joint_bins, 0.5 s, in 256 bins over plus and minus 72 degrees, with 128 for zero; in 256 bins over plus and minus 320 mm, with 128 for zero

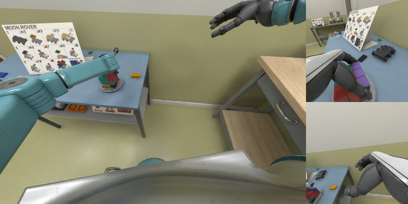R joints 63 81 -31 124 80 -56 87, 498 -276 379, 31 73 -60, 92 -39 0, 68, tips 15 5 125, 21 88 126, 4 88 126. L joints 82 17 -91 64 30 -80 145, 699 190 89, 54 -14 -83, -24 -97 0, 92, tips 15 7 124, 21 -100 126, 3 -100 126. Torso joints 304. Base. Camera 139 -11 526, 55 -8 -83, -15 -99 0

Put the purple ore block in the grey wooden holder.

128 128 128 128 128 128 128 182 128 128 128 128 128 128 128 128 128 129 130 129 133 129 125 128 255 128 128 128 128 127 128 128 128 128 128 128 128 128
